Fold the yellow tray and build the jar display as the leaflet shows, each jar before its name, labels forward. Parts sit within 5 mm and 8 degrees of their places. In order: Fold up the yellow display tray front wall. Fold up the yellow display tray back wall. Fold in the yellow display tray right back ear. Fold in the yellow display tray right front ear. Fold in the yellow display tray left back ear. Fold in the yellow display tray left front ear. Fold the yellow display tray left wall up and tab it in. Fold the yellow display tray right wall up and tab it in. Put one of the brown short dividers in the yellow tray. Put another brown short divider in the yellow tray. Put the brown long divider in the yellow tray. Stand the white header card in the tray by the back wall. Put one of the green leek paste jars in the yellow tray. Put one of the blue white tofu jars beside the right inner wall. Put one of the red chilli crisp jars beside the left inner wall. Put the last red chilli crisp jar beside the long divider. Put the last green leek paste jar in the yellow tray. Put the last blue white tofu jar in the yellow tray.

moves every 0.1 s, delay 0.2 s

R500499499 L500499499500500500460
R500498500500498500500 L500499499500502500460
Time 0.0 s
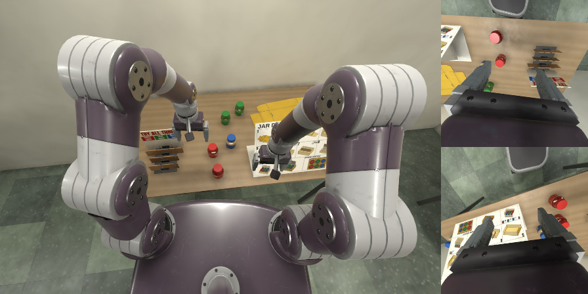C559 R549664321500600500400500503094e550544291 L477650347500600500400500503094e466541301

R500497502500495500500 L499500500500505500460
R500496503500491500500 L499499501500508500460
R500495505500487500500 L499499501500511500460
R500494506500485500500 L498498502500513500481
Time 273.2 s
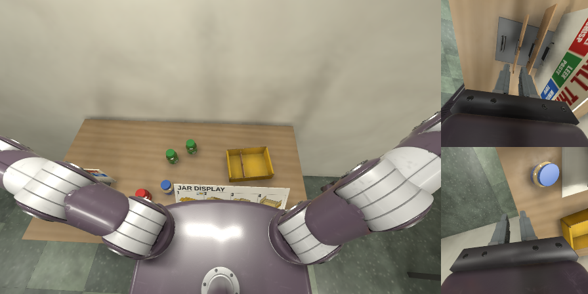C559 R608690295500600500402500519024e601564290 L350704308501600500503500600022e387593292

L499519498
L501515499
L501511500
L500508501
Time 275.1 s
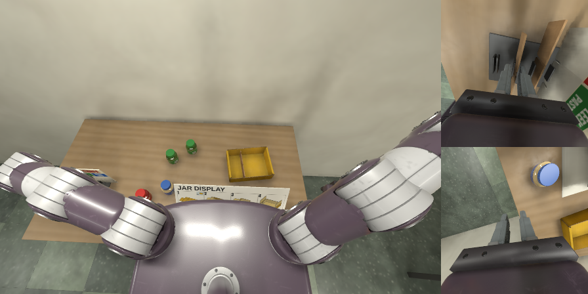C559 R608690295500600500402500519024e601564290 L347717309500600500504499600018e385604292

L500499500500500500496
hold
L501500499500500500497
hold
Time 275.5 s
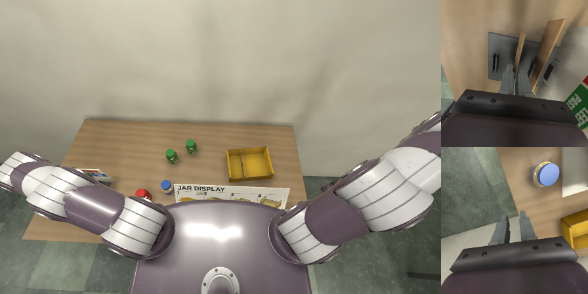C559 R608690295500600500402500519024e601564290 L347717309500600500504500600010e385604293

L501499500500500500497
hold
hold
L500499499
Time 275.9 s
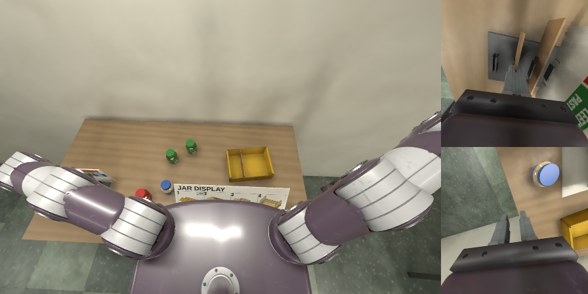C559 R608690295500600500402500519024e601564290 L347718309500600500504500600002e385604293

hold
L500499499500500500505
L501498499
L501495499
L501491499
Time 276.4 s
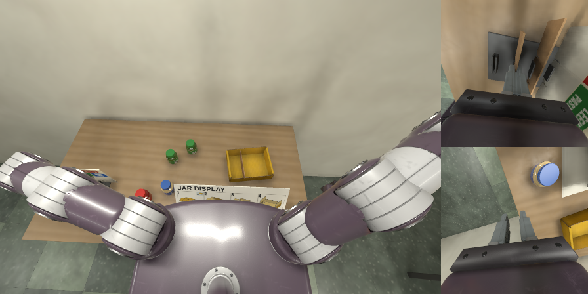C559 R608690295500600500402500519024e601563290 L347717309500600500504500600002e385604293

L501487500
L501485500
L502482499
L502479499
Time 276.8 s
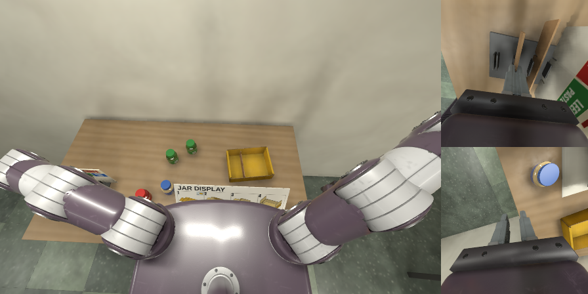C559 R608690295500600500402500519024e601564290 L347713309500600500504500600002e386600293

L504476498
L508472498500500500500
L521467497500497500500
L534466497500493500500
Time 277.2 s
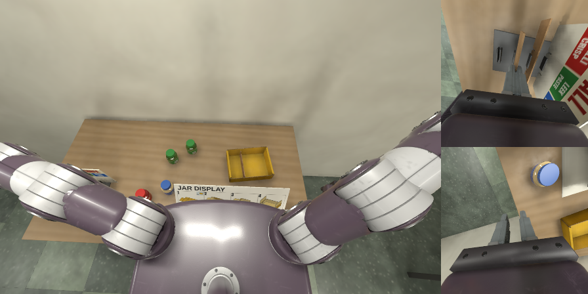C559 R608690295500600500402500519024e601564290 L349703308500600501504499600002e388590292

L543473498500489499500
L548484498500486498500
L551493499500484499500
L553497500500483499500
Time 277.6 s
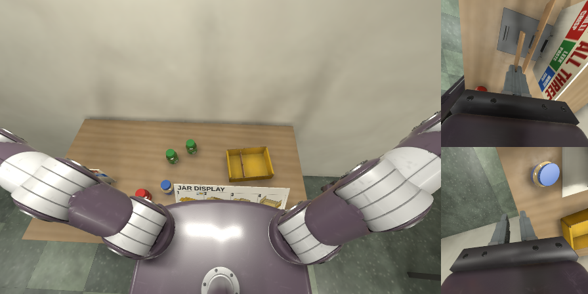C559 R608690295500600500402500519024e601564290 L365692307499600501489499599002e396574292

L554498503500483499500
L554498506500482499500
L550498511500482499500
L546498517500483499500
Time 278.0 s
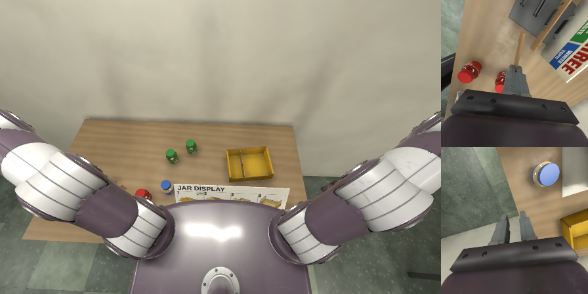C559 R608690295500600500402500519024e601563290 L388691309499600501464499593002e406567297

L543498525500484499500
L543499531500484499500
L542499535500483499500
L542499537501483499500
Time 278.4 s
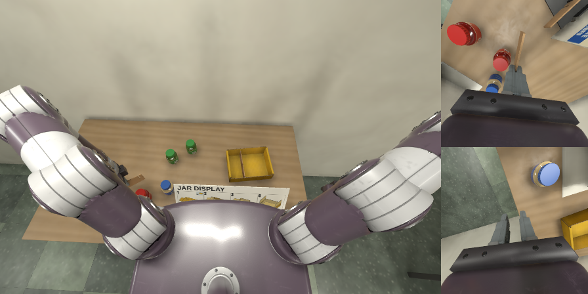C559 R608690295500600500402500519024e601563290 L407690318499600500442499582002e417564307

L544498537501483499500
L546499534501483499500
L546500531501485499500
L547501529500486499500
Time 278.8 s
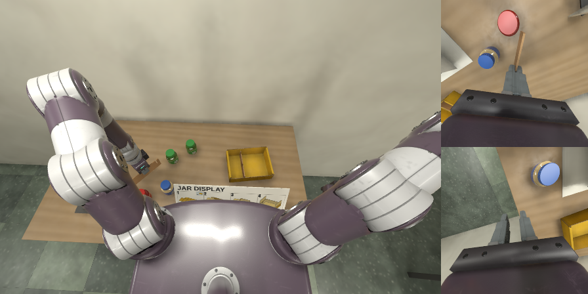C559 R608690295500600500402500519024e600563290 L425690333499600500423499564002e432564318

L547501527500486499500
L548501526501486499500
L548502523501486499500
L549502521501486499500
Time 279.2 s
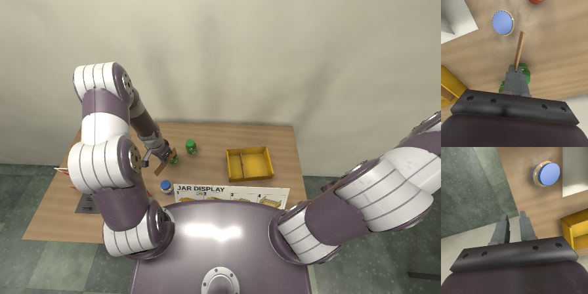C559 R608690295500600500402500519024e600563290 L445690345499600500412499547002e448566324

L550502518501486499500
L550501514501486499500
L551501509500487498500
L551501504500489498500
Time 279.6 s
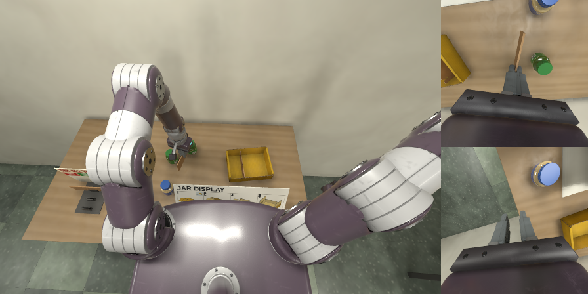C560 R608690295500600500402500519024e600563290 L466691353498600500404498527002e464569327

L552501501500491499500
L554500499500492499500
L554500496500492499500
L554502495501492499500
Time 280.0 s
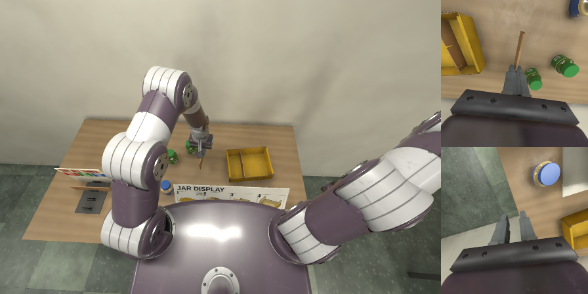C559 R608690295500600500402500519024e600563290 L488692354499600500401499513002e479571325

L553503496501493499500
L552503496500493498500
L553504495500493498500
L554504496500493499500
